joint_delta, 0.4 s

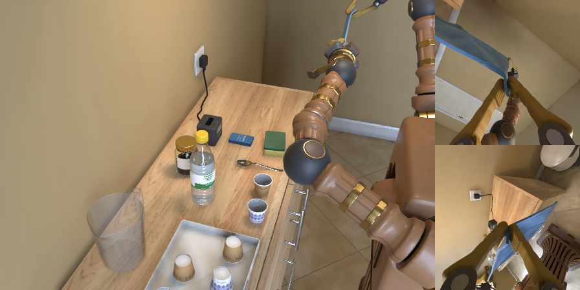R joints 165 31 -79 57 54 -98 8, 308 -667 310, 66 26 -71, -73 0 -68, 2. L joints 108 -13 103 85 58 20 6, 311 -364 316, 6 -100 -7, 76 0 65, 2. Torso joints 210. Camera 297 794 789, 25 -76 -60, -95 -32 0

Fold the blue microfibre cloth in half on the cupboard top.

R503498497530489510474502 L465498509525448520520498
